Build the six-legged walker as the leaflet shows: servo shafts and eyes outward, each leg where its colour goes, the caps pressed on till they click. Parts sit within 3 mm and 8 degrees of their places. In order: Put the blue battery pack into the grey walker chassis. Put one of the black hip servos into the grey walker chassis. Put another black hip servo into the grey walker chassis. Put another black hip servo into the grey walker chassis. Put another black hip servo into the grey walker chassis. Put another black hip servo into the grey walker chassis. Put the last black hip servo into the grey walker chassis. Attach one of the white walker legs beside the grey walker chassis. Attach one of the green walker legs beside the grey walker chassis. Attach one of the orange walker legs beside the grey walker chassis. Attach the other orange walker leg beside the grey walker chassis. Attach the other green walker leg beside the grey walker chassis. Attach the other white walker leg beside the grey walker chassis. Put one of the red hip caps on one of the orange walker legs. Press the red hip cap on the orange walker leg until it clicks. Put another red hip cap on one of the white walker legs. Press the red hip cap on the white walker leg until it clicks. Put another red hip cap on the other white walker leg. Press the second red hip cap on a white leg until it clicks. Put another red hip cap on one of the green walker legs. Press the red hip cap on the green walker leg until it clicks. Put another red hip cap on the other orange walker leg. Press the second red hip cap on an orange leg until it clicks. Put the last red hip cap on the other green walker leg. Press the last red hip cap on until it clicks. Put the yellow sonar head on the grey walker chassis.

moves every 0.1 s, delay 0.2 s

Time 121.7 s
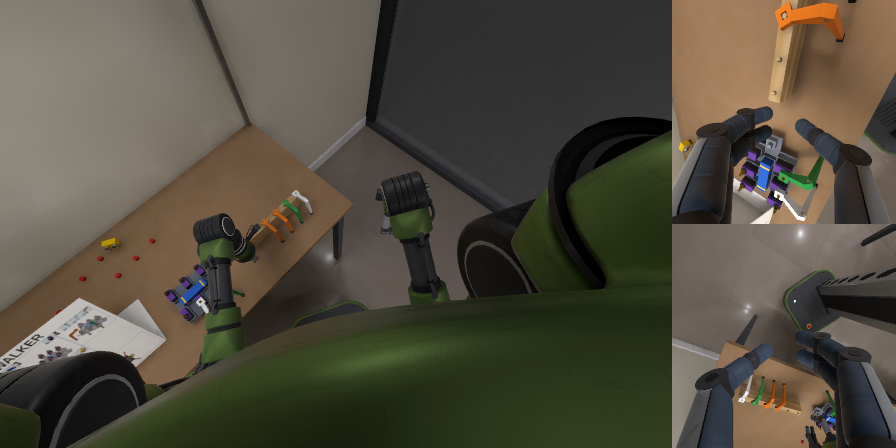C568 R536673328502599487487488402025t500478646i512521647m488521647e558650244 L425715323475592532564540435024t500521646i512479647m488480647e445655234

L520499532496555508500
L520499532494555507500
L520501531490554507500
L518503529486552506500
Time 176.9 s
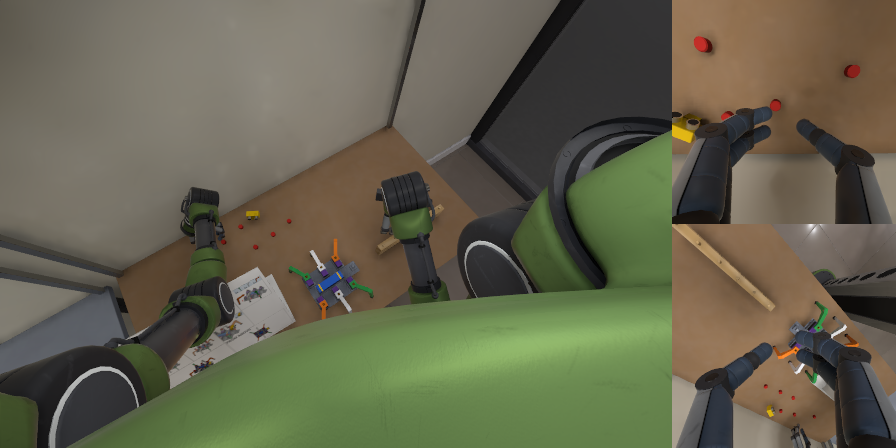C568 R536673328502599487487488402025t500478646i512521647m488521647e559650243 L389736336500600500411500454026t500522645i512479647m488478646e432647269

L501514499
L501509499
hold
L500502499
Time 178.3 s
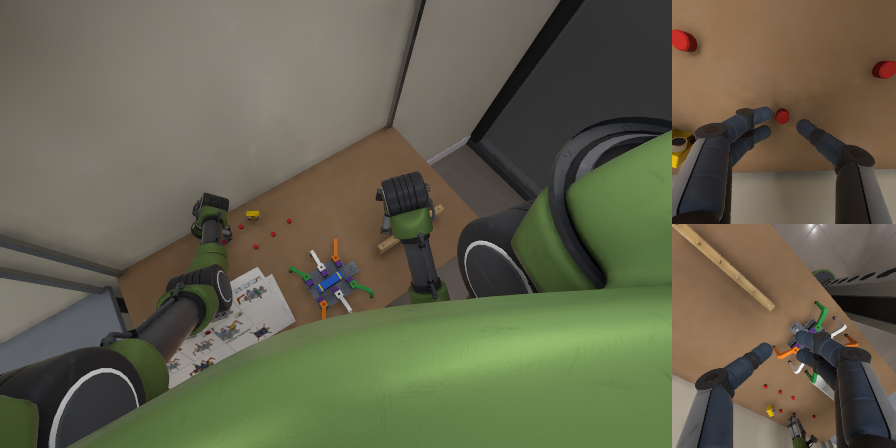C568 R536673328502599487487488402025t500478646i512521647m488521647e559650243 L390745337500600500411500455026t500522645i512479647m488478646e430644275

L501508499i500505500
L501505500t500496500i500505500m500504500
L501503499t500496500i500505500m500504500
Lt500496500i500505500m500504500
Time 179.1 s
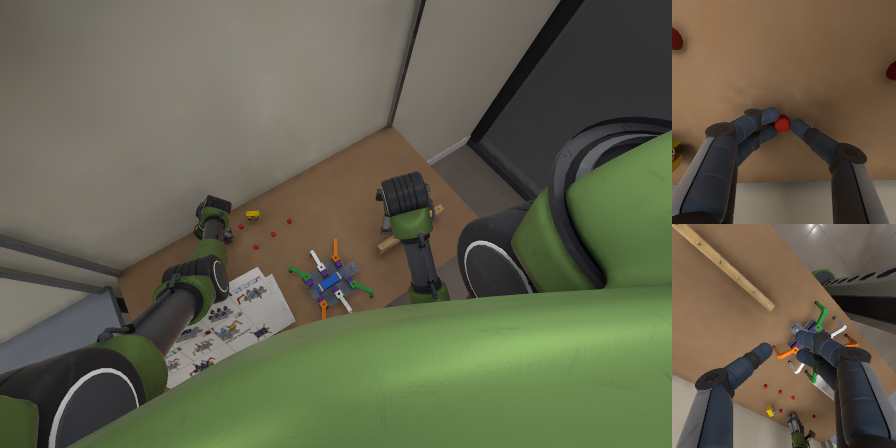C568 R536673328502599487487488402025t500478646i512521647m488521647e558650243 L390748337500600500411500455011t500515645i512488647m488486647e429642279

R507505506497507501500 L500498499t500498499i500502499m500501499
R514511514494515503500 L500494499t500494498i500504498m500503498
R522519524489524505500 L500487499t500490496i500506497m500504497
R529524532486530506500 L501480499m500505498
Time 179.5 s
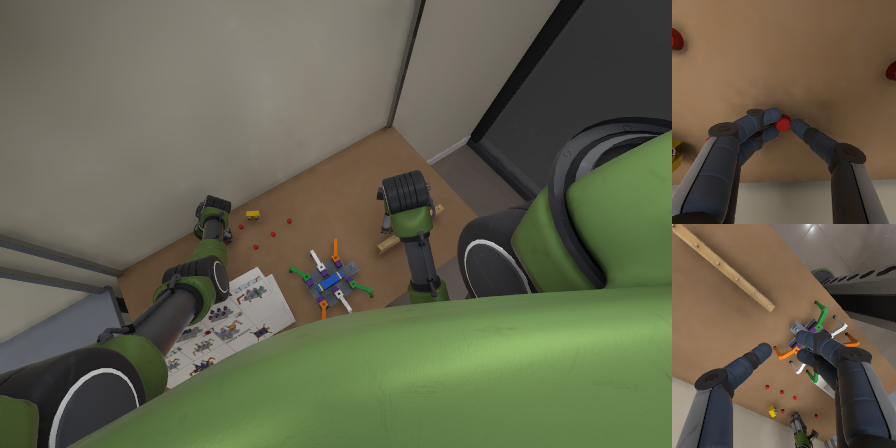C568 R538674330500599484480484403027t500478646i512521647m488522647e556651246 L390747337500600500411500455010t500515645i512489647m488487646e429642278

R536529538483535508500 L506473499499501501500i500506498m500506498
R541531541481539509500 L513468498497503501500
R543533541480540510500 L530466496496506501500t500494498m500507498
R543532541480540510500 L547467493495508501500
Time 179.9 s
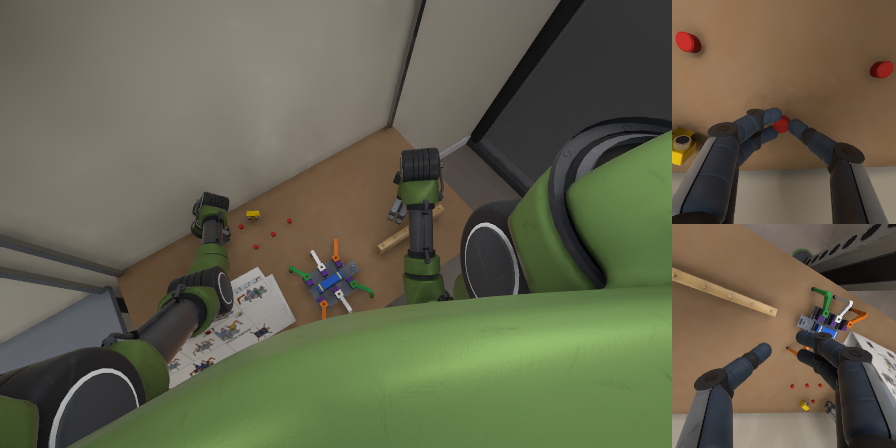C568 R548684342481593469447464423027t500478646i512521647m488522647e549654264 L392739337500600499410499456008t500513644i512489646m488487646e433646271

R542532540480539510500 L564471490496510501500
R541530538479538511500 L573475487497511500500
R540529535480537511500 L579480486498512500500
R537527533481535511500 L581482485498513499500
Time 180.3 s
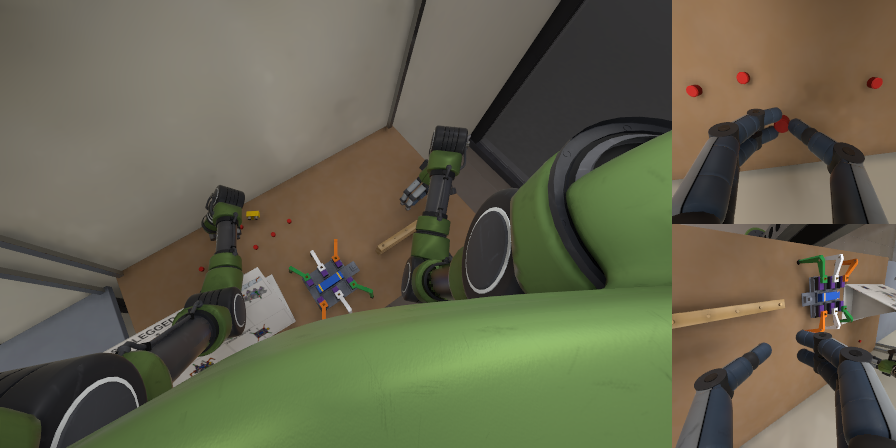C568 R563696358449577462426438473027t500478646i512521647m488522647e554653289 L414728334498600494405496468008t500513645i512489646m488487646e441651260

R532524528483531509500 L581483485499513499500
R526520523486526508500 L580484484499513498500
R519515516489520506500 L580485483500513498500
R514510511493515504500 L580485483501513498500
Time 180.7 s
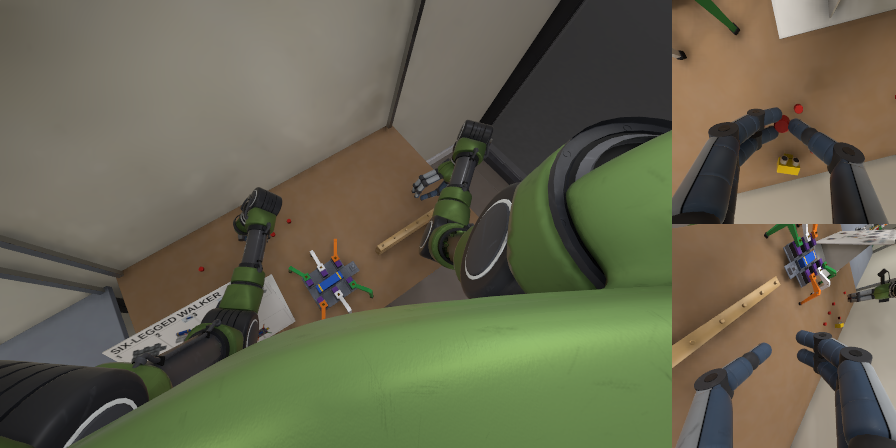C568 R572704367430564469431428510027t500478646i512521647m488522647e565645307 L438723330497600494402496481008t500513645i512489646m488487646e446653252

R507505505 L580485482501513498500
R503502501499504500500 L580485482501514498500
L580487481502514497500
R499499499 L580490482502515497500
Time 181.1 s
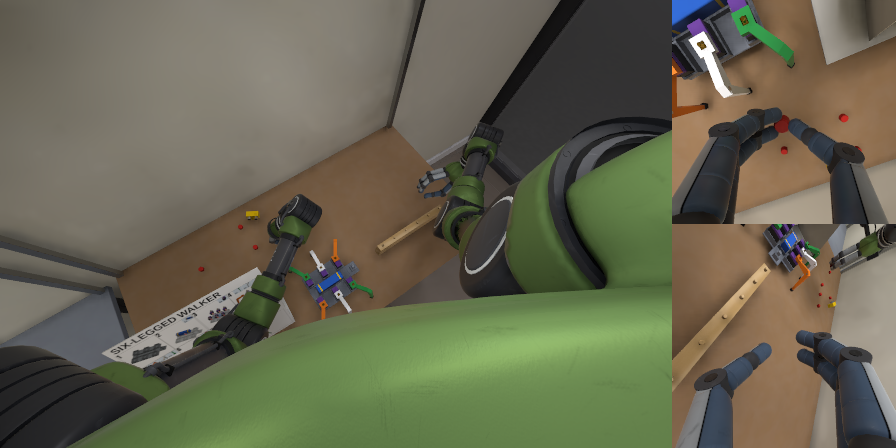C568 R576706371423559474436427524027t500478646i512521647m488522647e570641313 L466718325497600495400497497008t500513645i512489646m488487646e451653249

L573498483502514497500
L563505485502513498500
L544515488502511498500
L528521493502508498500
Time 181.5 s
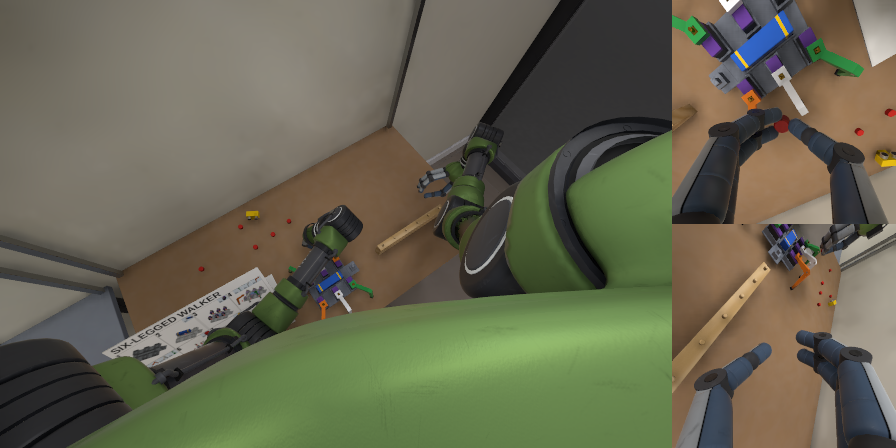C568 R576706371424559475436427524027t500478646i512521647m488522647e570641313 L491716320499600498401499513008t500513645i512489646m488487646e457652250

L512523495501505499500
L504520498
L501514498
L500509499
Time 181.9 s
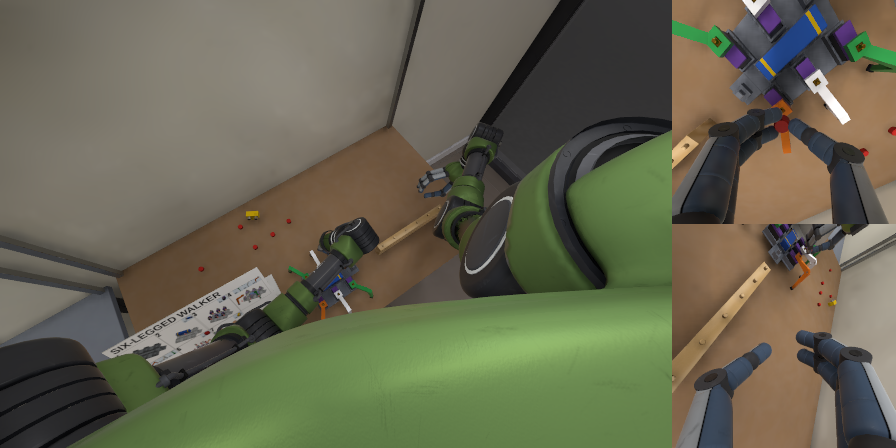C568 R576706371424559475436427524027t500478646i512521647m488522647e570641313 L498724318499600500402499521008t500513645i512489646m488487646e459652251

L500505499
L500503499
hold
hold
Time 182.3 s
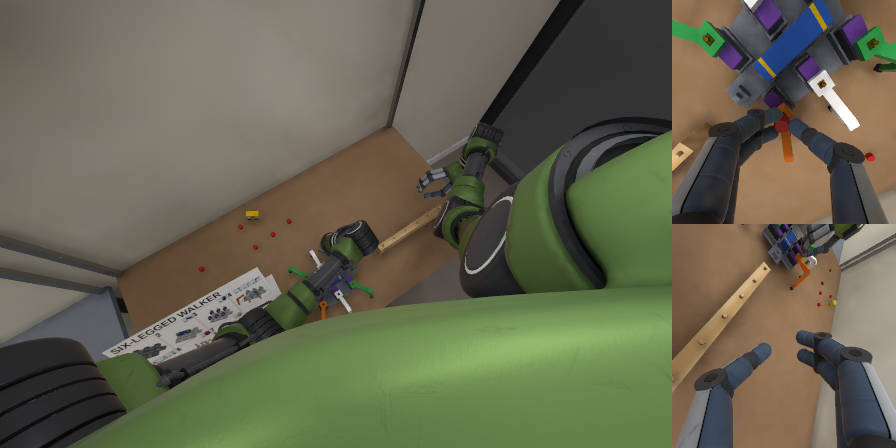C568 R576706371424559475436427524027t500478646i512521647m488522647e570641313 L499726318500600500402500521008t500513645i512489646m488487646e460652251

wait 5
L498500498
hold
hold
L499499499
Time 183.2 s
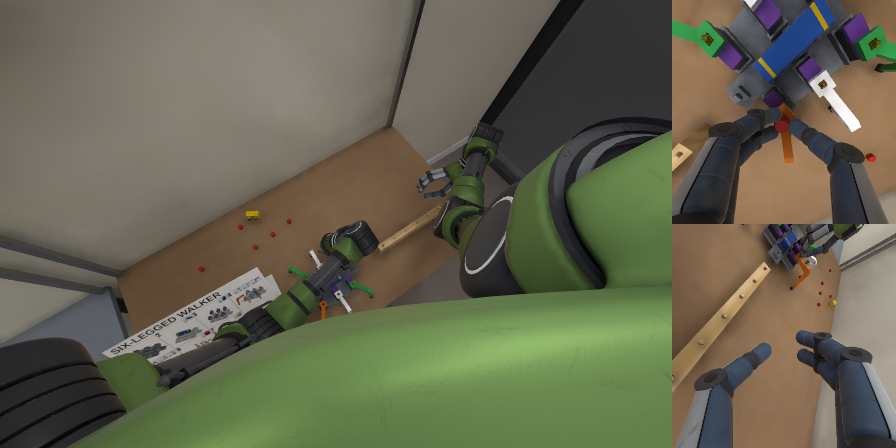C568 R576706371424559475436427524027t500478646i512521647m488522647e570641313 L498727318500600500402500521008t500513645i512489646m488487646e460652251

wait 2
L500501499500501499500
L500502500
L499504500500501499500
L499504500
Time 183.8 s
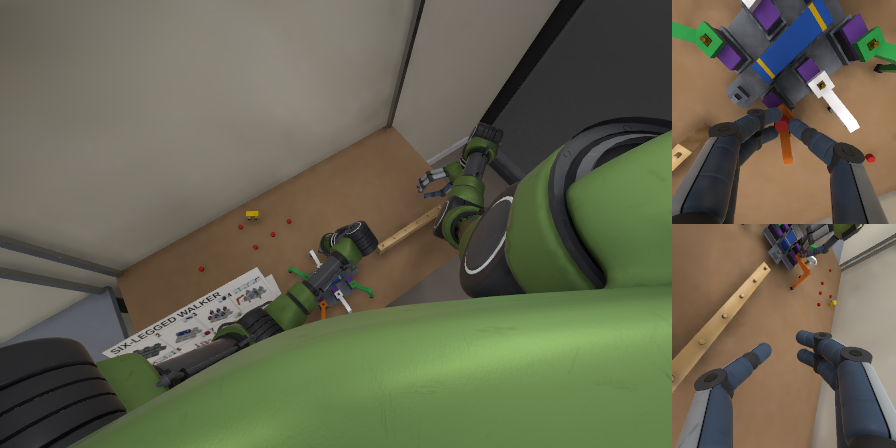C568 R576706371424559475436427524027t500478646i512521647m488522647e570641313 L498727318500600500402500521008t500513645i512489646m488487646e459652251

L499504499
L500503499
L500503498
hold
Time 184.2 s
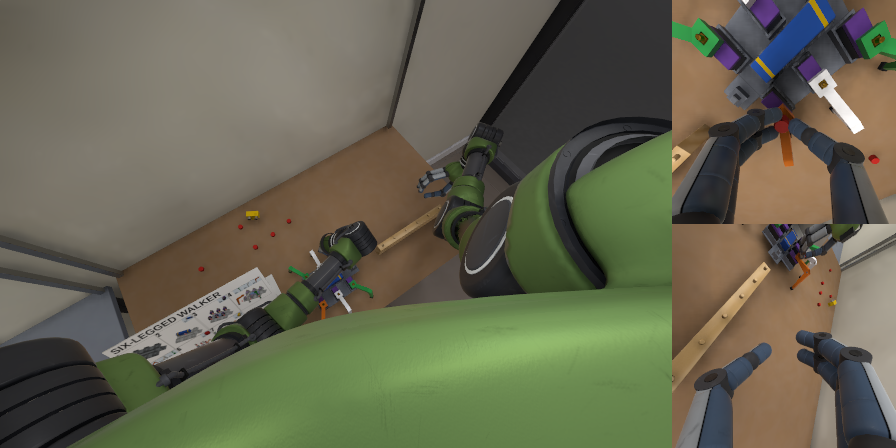C568 R576706371424559475436427524027t500478646i512521647m488522647e570641313 L498728318501600500402501522007t500513645i512490646m488487646e460652251

hold
L499500498
L499498498
L499496498
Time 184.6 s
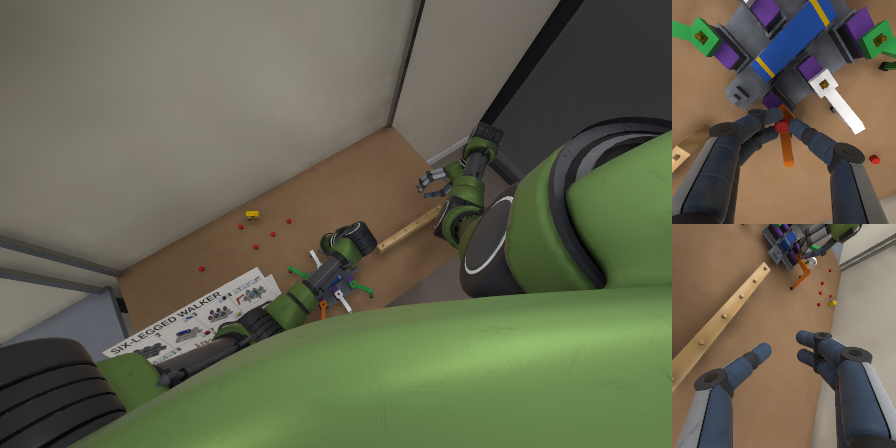C568 R576706371424559475436427524027t500478646i512521647m488522647e570641314 L499728318501600500402501522007t500513645i512490646m488488646e460652251

L499495498
L499495499
hold
hold
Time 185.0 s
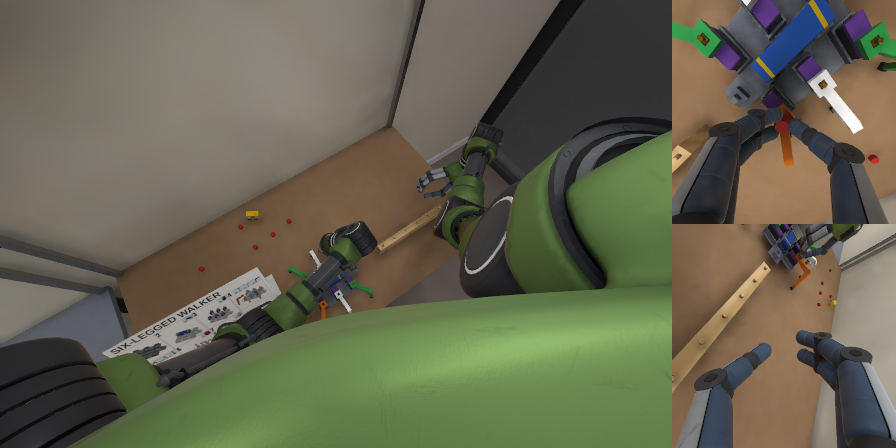C568 R576706371424559475436427524027t500478646i512521647m488522647e570641313 L498727318501600500402501522007t500513645i512490646m488487646e459652251

hold
L500499499
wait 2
L500501498500500499500
L500502498
L499504498
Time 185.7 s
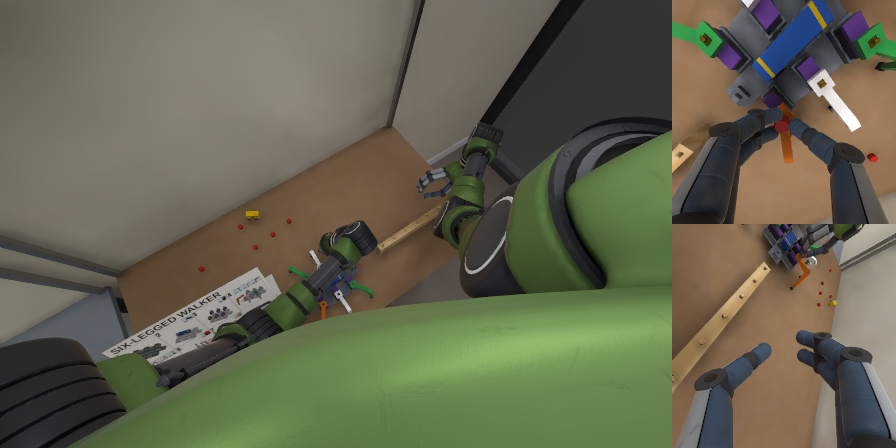C568 R576706371424559475436427524027t500478646i512521647m488522647e570641313 L498726318501600500402501522007t500513645i512490646m488487646e459652251

L499504499
L499504499
L500503499
hold
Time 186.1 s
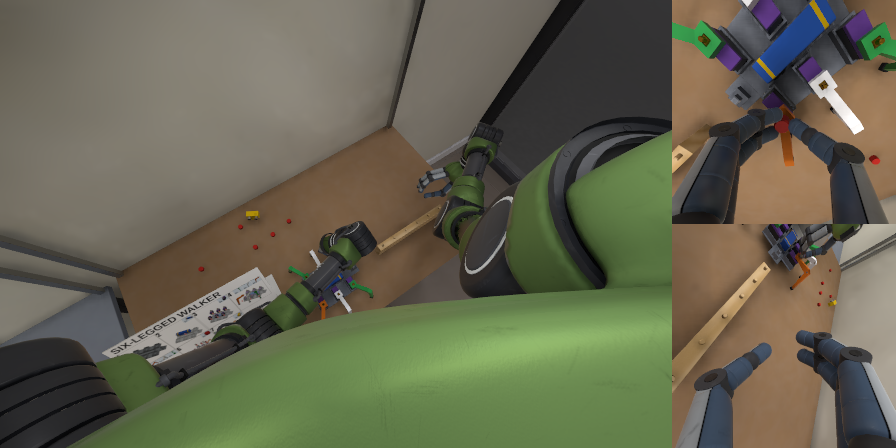C568 R576706371424559475436427524027t500478646i512521647m488522647e570641313 L498728318501600500402501522007t500513645i512490646m488487646e459652251

hold
hold
L499500499
hold
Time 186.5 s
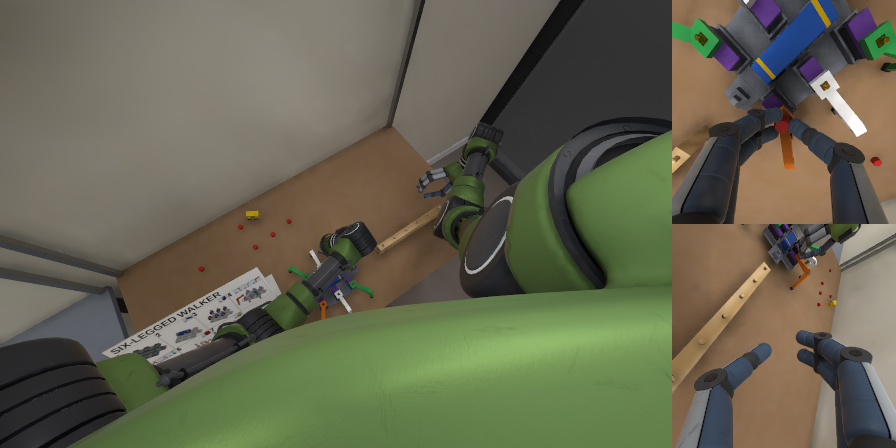C568 R576706371424559475436427524027t500478646i512521647m488522647e570641313 L499729318501600500402501522007t500513645i512490646m488487646e460652251

Lt500495498i500504498m500505498
Lt500498499i500501499m500502499
Lt500501500i500499500m500499500
Lt500502500i500498500m500498500
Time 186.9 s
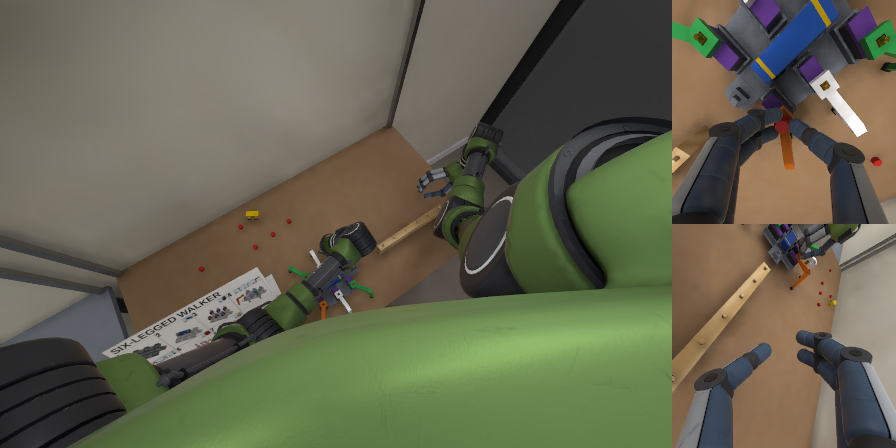C568 R576706371424559475436427524027t500478646i512521647m488522647e570641313 L498729318501600500402501522008t500514645i512490646m488487646e460652251

Lt500503500i500497500m500497500
Lt500504500i500496500m500496500
Lt500505500i500492500m500495500
Lt500503500i500494500m500497500
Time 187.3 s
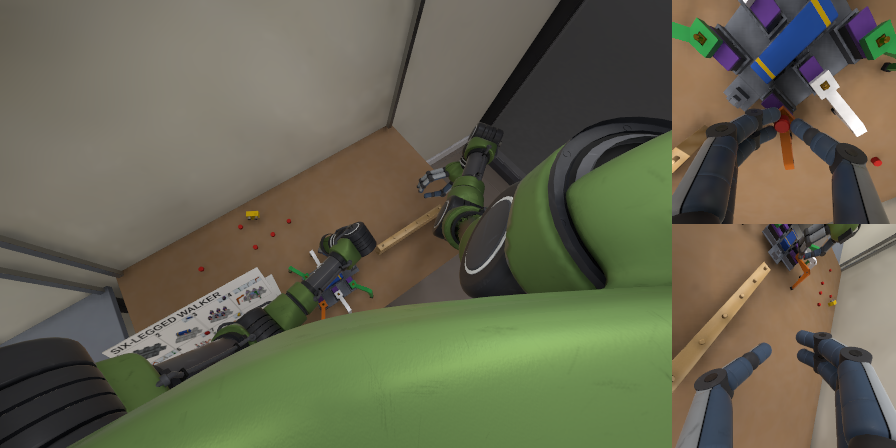C568 R576706371424559475436427524027t500478646i512521647m488522647e570641313 L498729318501600500402501522014t500517645i512486646m488484646e459652251

Li500496500
L500497498i500499500
L500494498
L502491498500500501500
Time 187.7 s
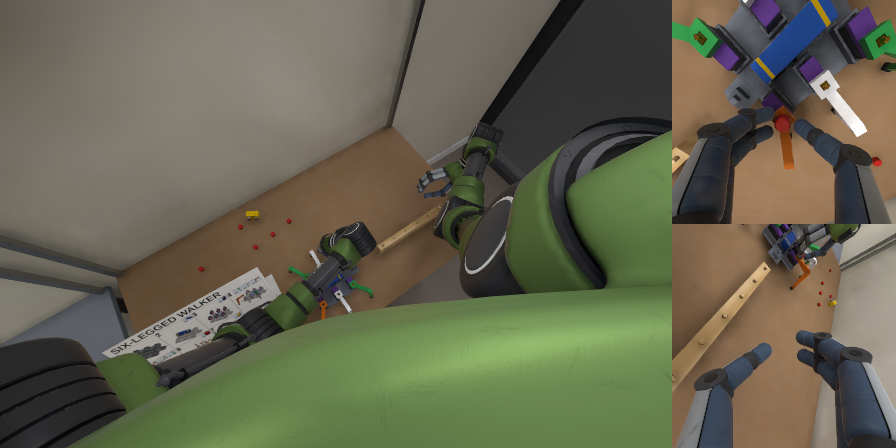C568 R576706371424559475436427524027t500478646i512521647m488522647e570641313 L499728318501600500402501522021t500520645i512481646m488481646e459652251

L504490498t500497500i500504500m500504500
L504491498m500505500
L502493498500500501500t500496500i500505500
Lt500496501i500505500m500505500
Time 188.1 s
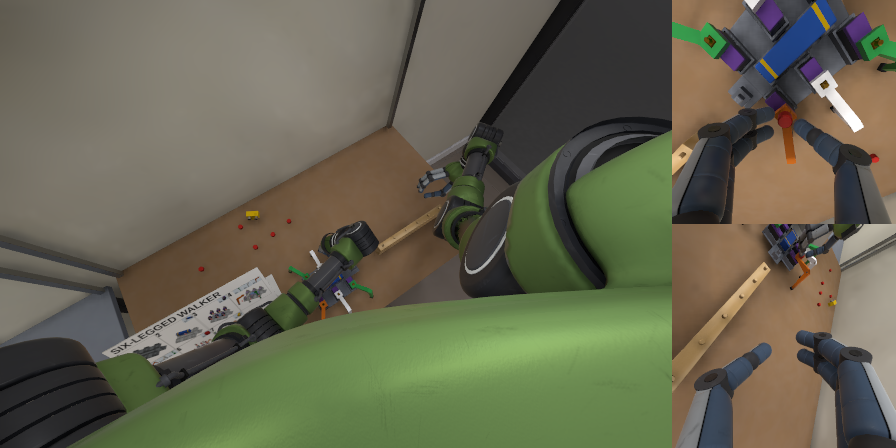C568 R576706371424559475436427524027t500478646i512521647m488522647e570641313 L500726318501600500402501522017t500518645i512483646m488484647e460652251

Li500505500m500505500
Lt500496500i500505500m500505500
L499500499t500495500i500505500m500505500
L499501499t500495500i500505500m500505500
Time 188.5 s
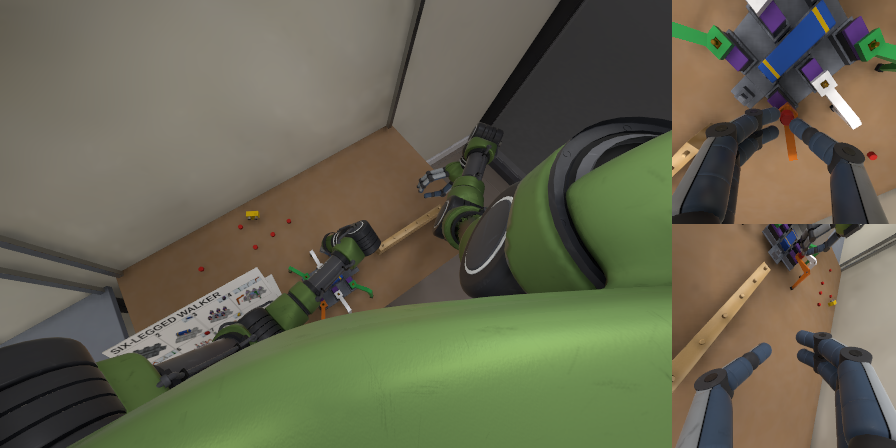C568 R576706371424559475436427524027t500478646i512521647m488522647e570641313 L500725318500600500402500522006t500513646i512489647m488490647e460652251

L499502499t500495500i500505500m500505500
L499504499t500495500i500505500m500504500
L499505499t500496499i500502499m500503499
L499507499t500490496i500507497m500508497
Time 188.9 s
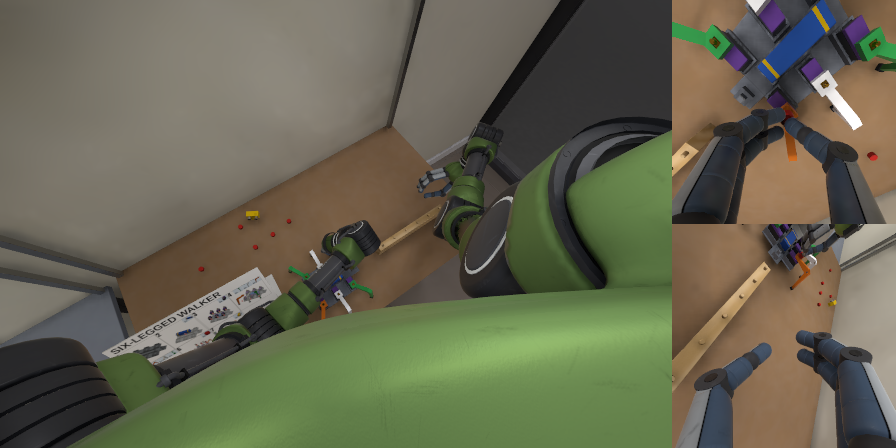C568 R576706371424559475436427524027t500478646i512521647m488522647e570641313 L500726318500600500402500522000t500508646i512494647m488494647e460651251

L499509498t500484492i500513494m500513494
L500512498t500481489i500515492m500516492
L500513498t500483490i500514493
L499512498
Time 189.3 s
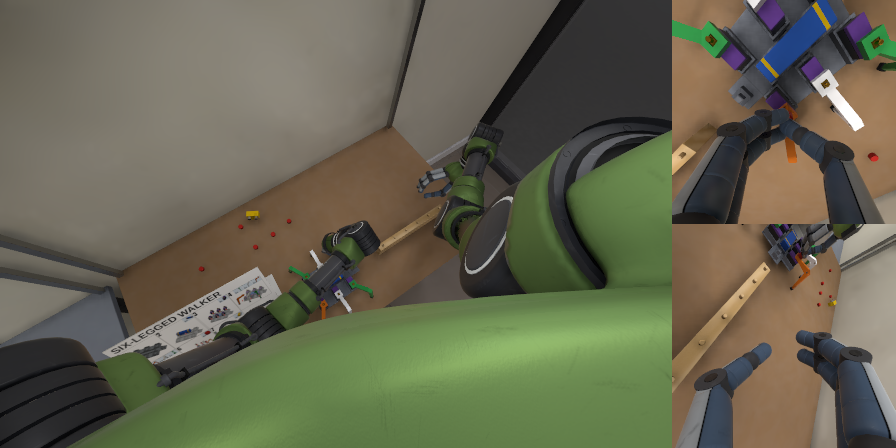C568 R576706371424559475436427524027t500478646i512521647m488522647e570641314 L500727318500600500402500522000t500503643i512498645m488498645e461651252

hold
Lm500512494
hold
hold
L498507498t500489495i500509497m500510496
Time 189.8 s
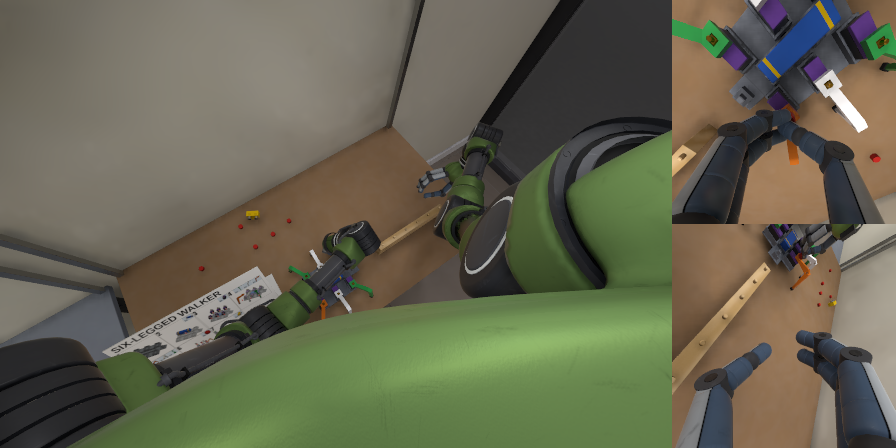C568 R576706372424559475436427524027t500478646i512521647m488522647e570641315 L500727319500600500402500522000t500502642i512499644m488499644e461651253

L497502498t500490496i500508497m500508497
L497498498t500497498i500502499m500502499
L498496498t500509501i500491501m500491501
L499496498t500517503i500484502m500484502
Lt500516503i500484502m500484502
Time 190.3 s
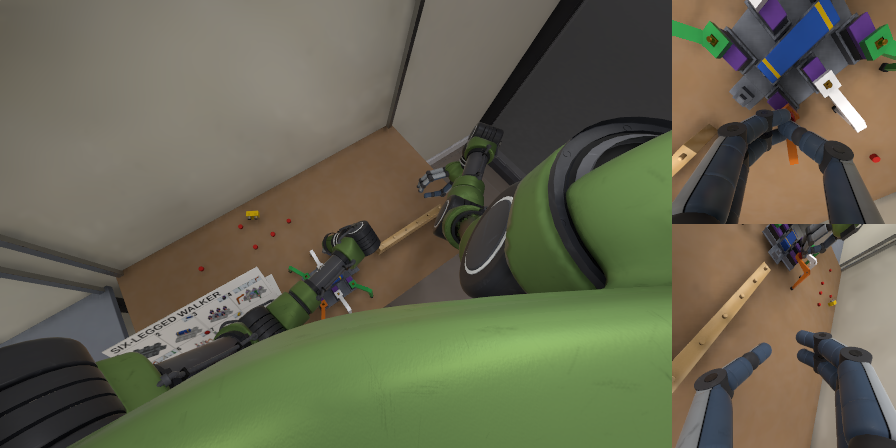C568 R576706371424559475436427524027t500478646i512521647m488522647e570641314 L500726318500600500402500522000t500503643i512497645m488498645e460651252

Lm500489501
L499500498
L497504499
L495507500
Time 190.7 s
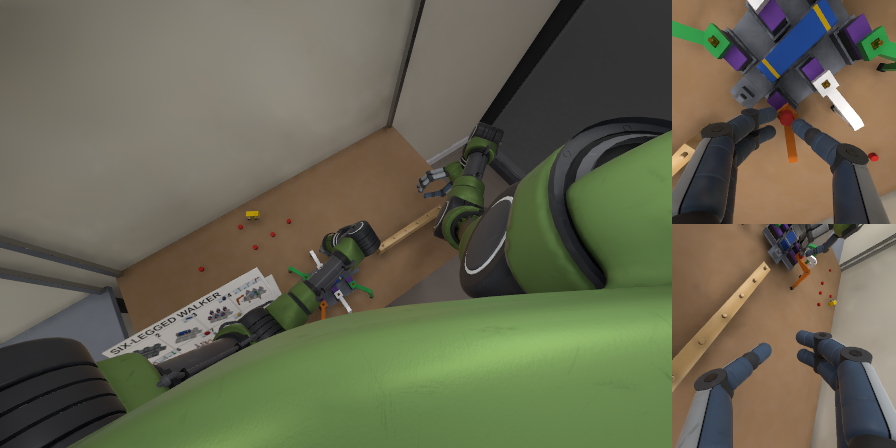C568 R576706371424559475436427524027t500478646i512521647m488522647e570641313 L500726318500600500402500522020t500519645i512482647m488482647e460651251

L495508500
L497507500
hold
L499502499
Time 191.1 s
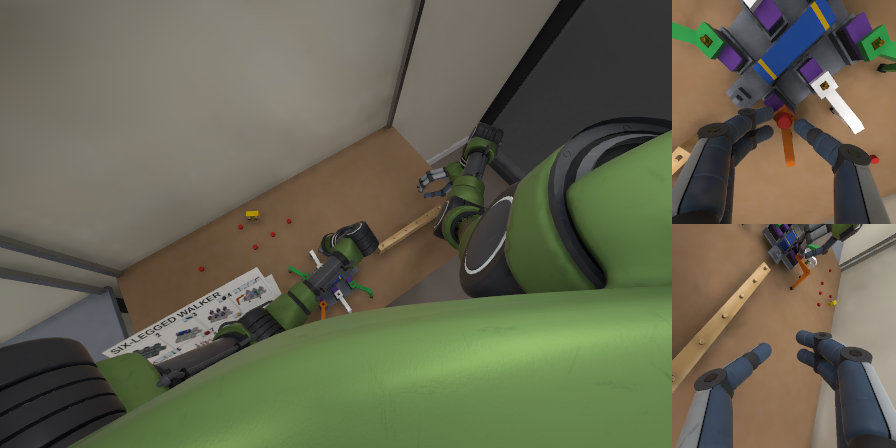C568 R576706371424559475436427524027t500478646i512521647m488522647e570641313 L499728318500600499402500522021t500520646i512481647m488481647e460651251

hold
Lt500496500i500504500m500504500
Lt500495500i500505500m500505500
Lt500495500i500505500m500505500
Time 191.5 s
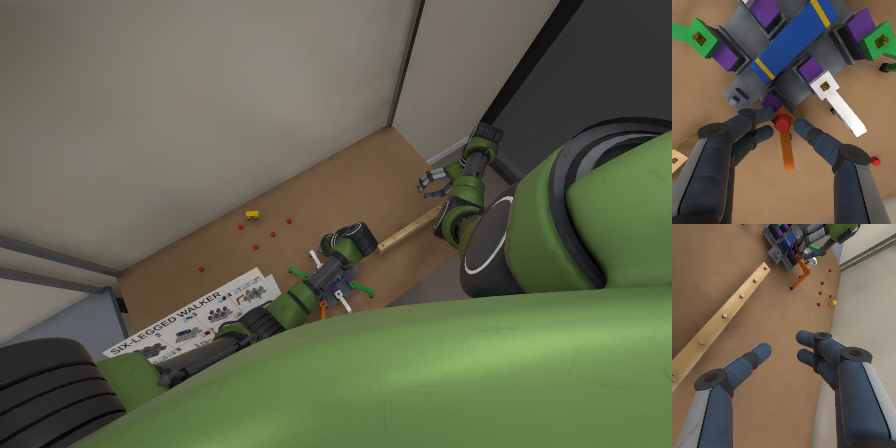C568 R576706371424559475436427524027t500478646i512521647m488522647e570641313 L498729318500600500402500522018t500518646i512482647m488483647e460651252

Lt500495500i500505500m500505500
Lt500495500i500505500m500505500
Lt500499500i500505500m500505500
Lt500498499i500502499m500502499
Lt500494497i500503498m500504498
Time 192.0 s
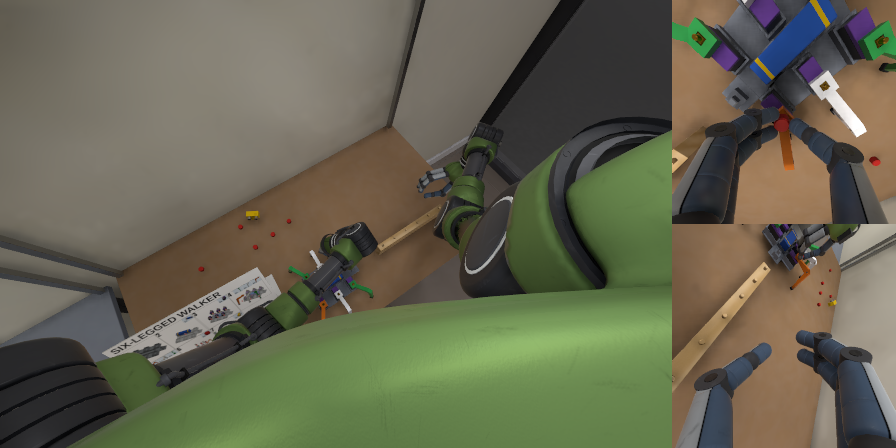C568 R576706371424559475436427524027t500478646i512521647m488522647e570641313 L498729318500600500402500522010t500514646i512487647m488487647e460651251

Lt500490496i500505497m500505497
Lt500490496i500506498m500506498
Li500506498m500506498
L500498499
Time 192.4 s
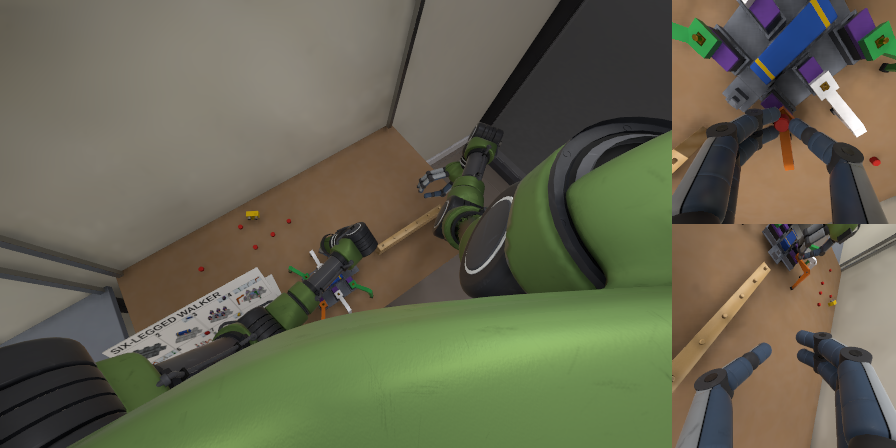C568 R576706371424559475436427524027t500478646i512521647m488522647e570641313 L498729318500600500402500522008t500513645i512488646m488488647e460651251

L500497499t500492497i500507497m500507497
hold
hold
L499499498
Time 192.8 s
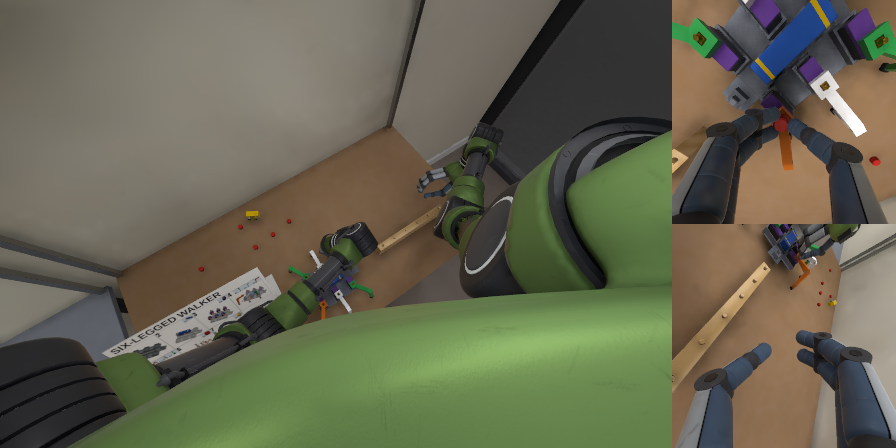C568 R576706371424559475436427524027t500478646i512521647m488522647e570641313 L499728318500600500402500522007t500513645i512488646m488488647e460651251

hold
hold
hold
L499501499
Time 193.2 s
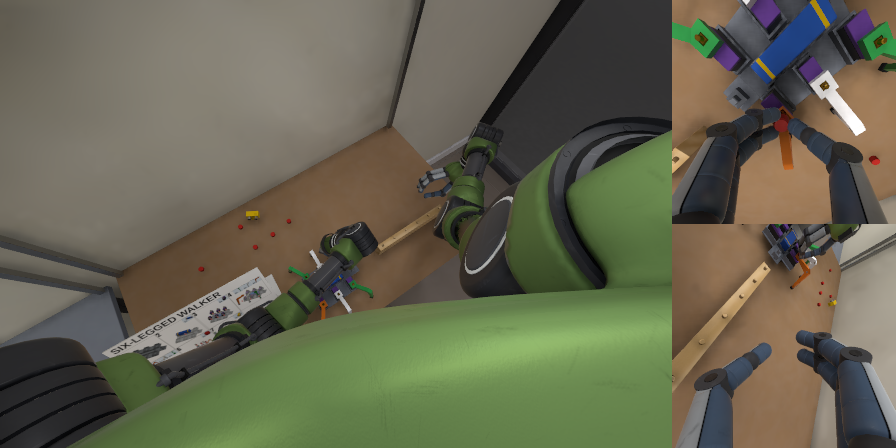C568 R576706371424559475436427524027t500478646i512521647m488522647e570641313 L499728318500600500402500522007t500513645i512488646m488488646e460651251

L499502499t500494498i500505498m500505498
Lt500498499i500502499m500502499
Lt500501500i500499500m500499500
Lt500502500i500498500m500498500
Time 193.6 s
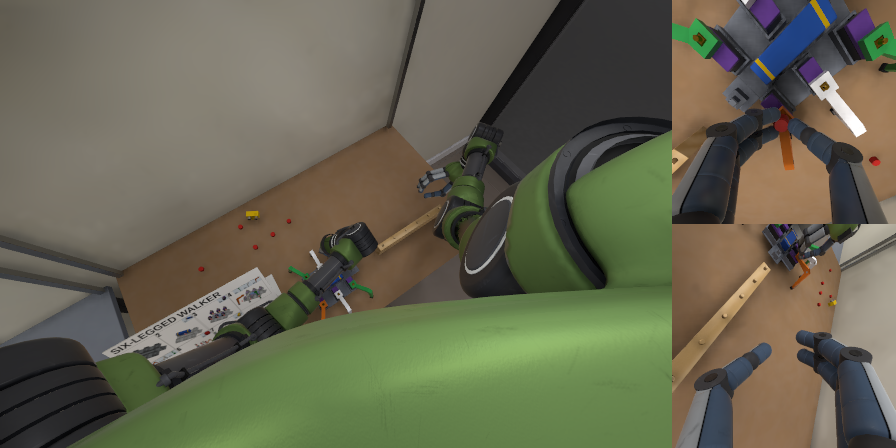C568 R576706371424559475436427524027t500478646i512521647m488522647e570641313 L498729318500600500402500522009t500513645i512487646m488487646e460651251

Lt500503500i500497500m500497500
Lt500504500i500496500m500496500
Lt500505500i500495500m500495500
hold
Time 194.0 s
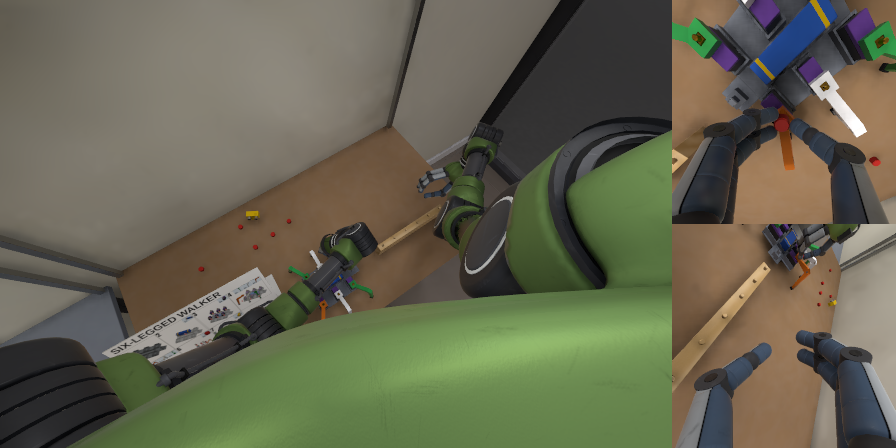C568 R576706371424559475436427524027t500478646i512521647m488522647e570641313 L498729318500600500402500522016t500517645i512484646m488484647e460651251

Li500498500m500498500
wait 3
L500497499
L500493499t500503500i500497500m500497500
L500485499
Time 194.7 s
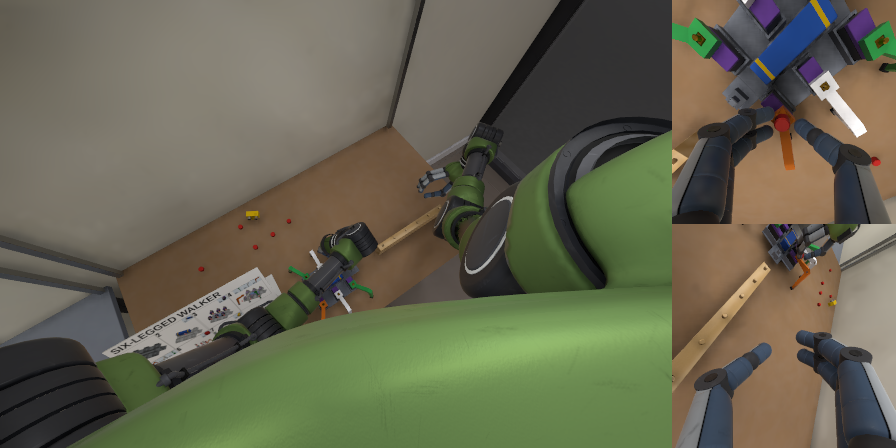C568 R576706371424559475436427524027t500478646i512521647m488522647e570641313 L499729318500600500402500522022t500520645i512481647m488481647e460651251

L498479499t500502500i500498500
L492473502500501500500m500499500
L482471506499501500500
L465477513498501500500
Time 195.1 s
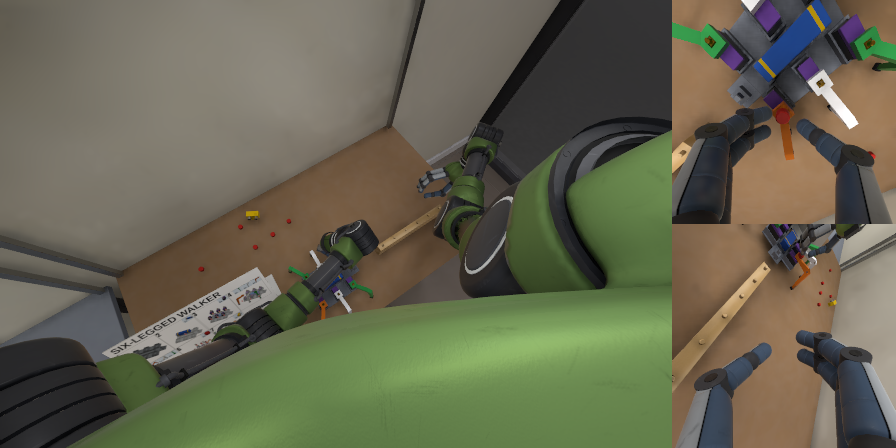C568 R576706371424559475436427524027t500478646i512521647m488522647e570641313 L498723318500600500403500522027t500523646i512479647m488478647e459652250

L447487520
L433497525498500501500
L425504528
L422508529
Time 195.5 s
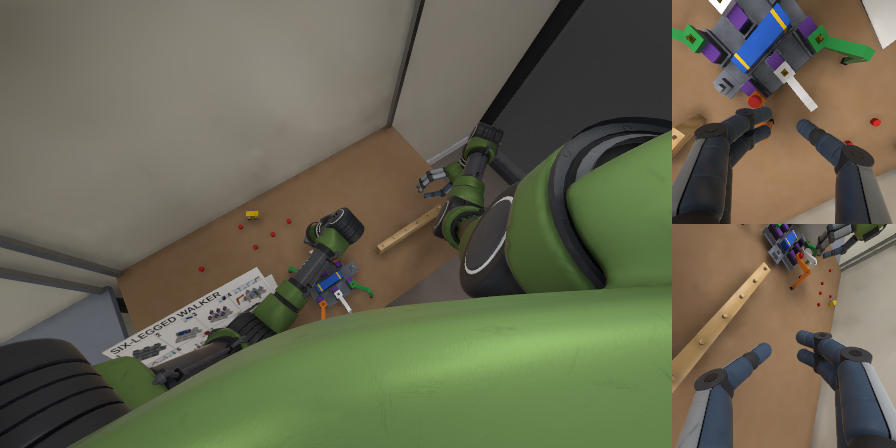C568 R576706371424559475436427524027t500478646i512521647m488522647e570641313 L479717326500600497403501523027t500523646i512479647m488478647e454653249

L421510529500501502500
L421511529
L421512529501502502500
L420513529
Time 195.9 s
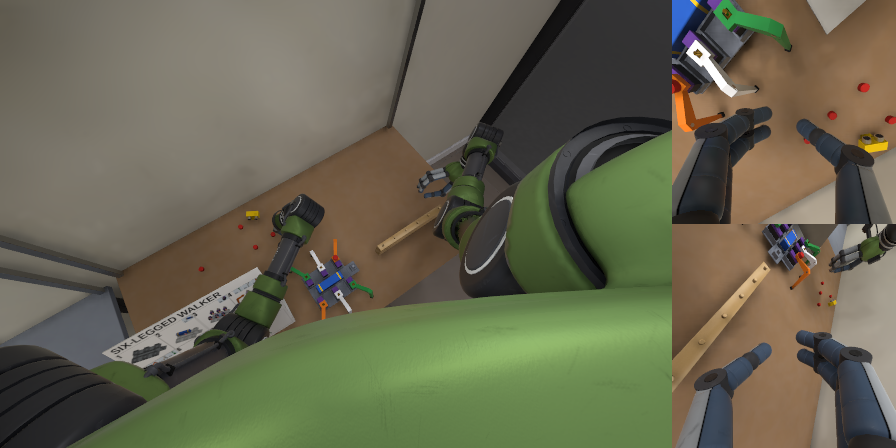C568 R576706371424559475436427524027t500478646i512521647m488522647e570641313 L456720334499600496403500524027t500523646i512479647m488478647e449653250

L420513528502502501500
L420514528502502501500
L422516527502503501500
L430520524502504501500
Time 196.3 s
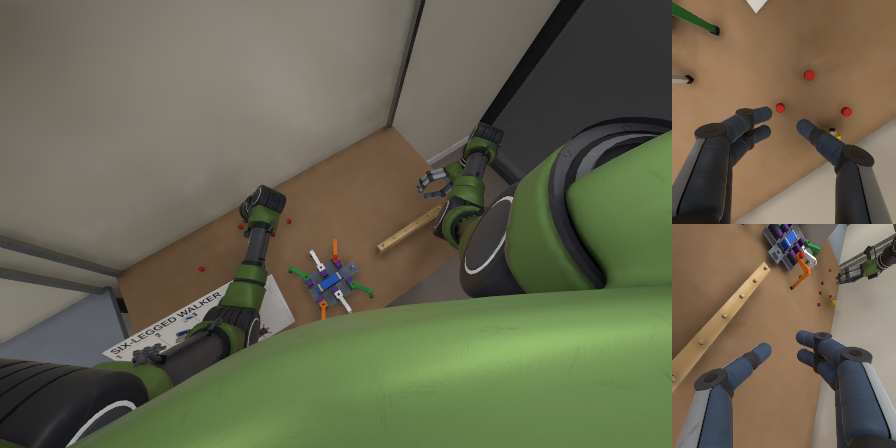C568 R576706371424559475436427524027t500478646i512521647m488522647e570641313 L425726345499600496403500526027t500523646i512479647m488478647e445652257

L441523520503504500500
L459526513503504499500
L475527507502503499500
L489525502501502499500
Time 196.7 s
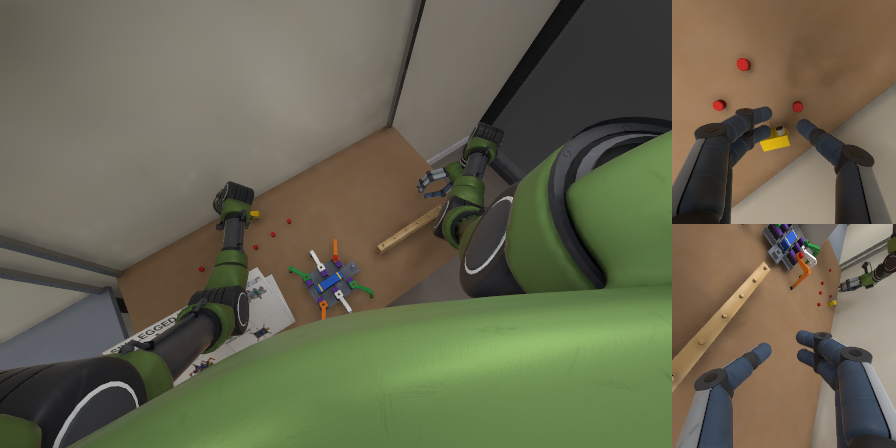C568 R576706371424559475436427524027t500478646i512521647m488522647e570641313 L406734352500600498405500530027t500523646i512479647m488478647e439648266

L496520501
L499514499
L500509499501500500500
L500505498
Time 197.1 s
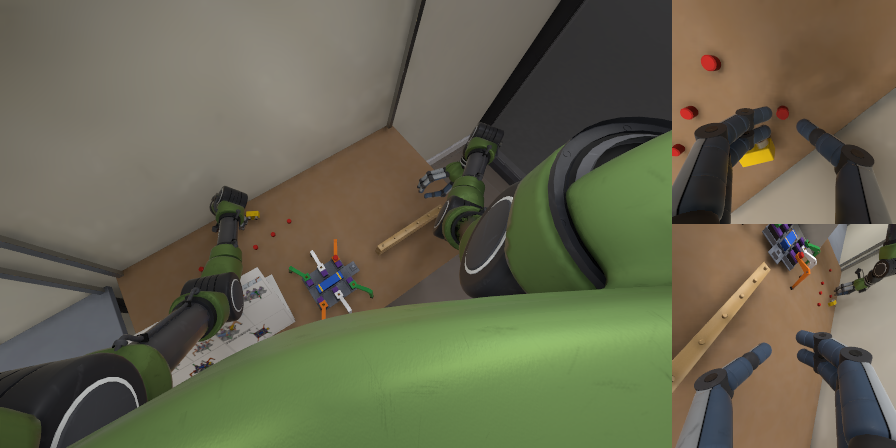C568 R576706371424559475436427524027t500478646i512521647m488522647e570641313 L404741352500600499405501531027t500523646i512479647m488478647e437646271

L499502499
L499501499
hold
hold
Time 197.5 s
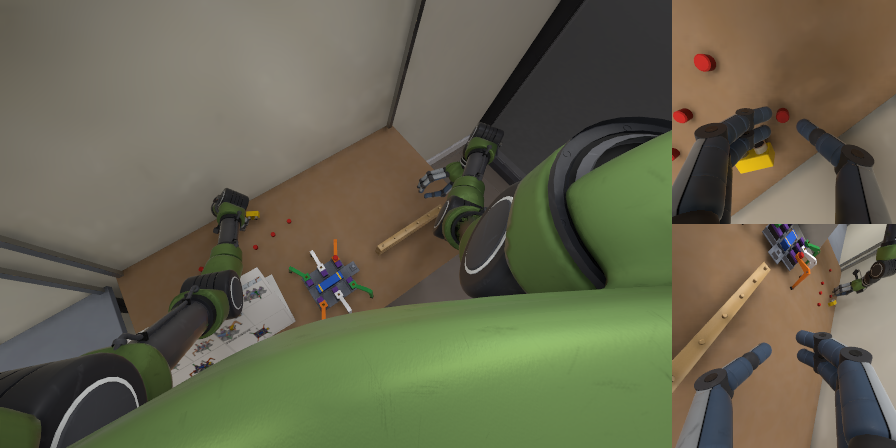C568 R576706371424559475436427524027t500478646i512521647m488522647e570641313 L404742352500600499405500532027t500523646i512479647m488478647e436646272

L500499499
hold
L500500499
L500503499
L500506500501500500500
L500508500
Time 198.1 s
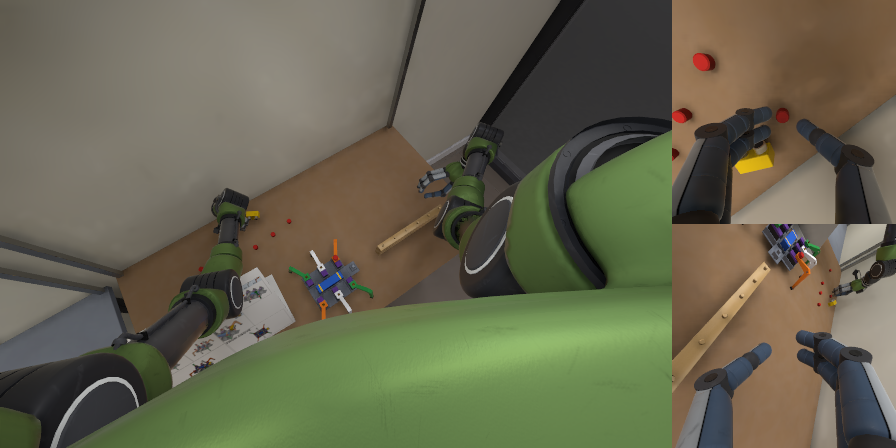C568 R576706371424559475436427524027t500478646i512521647m488522647e570641313 L404743353500600499405500531027t500523646i512479647m488478647e436646272

L500510500
L500510499
L500509499t500496500i500504500m500504500
L500506499t500495500i500505500m500505500
